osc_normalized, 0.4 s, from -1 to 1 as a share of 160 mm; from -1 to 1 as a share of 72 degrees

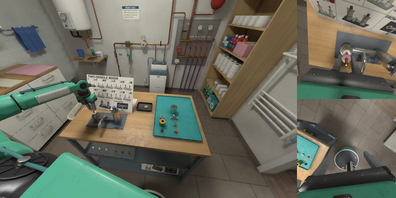R 420 -421 1142, 0 0 -100, -57 -82 0, 110. L 469 595 954, 0 0 -100, 27 -96 0, 29. Base. Camera 133 30 1478, 71 26 -65, 35 -94 0

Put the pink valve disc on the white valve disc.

[0.000, 0.000, 0.000, 0.000, 0.000, 0.000, -1.00, 0.003, 0.001, -0.109, 0.000, 0.000, 0.000, 0.58, 0.000, 0.000, 0.000]
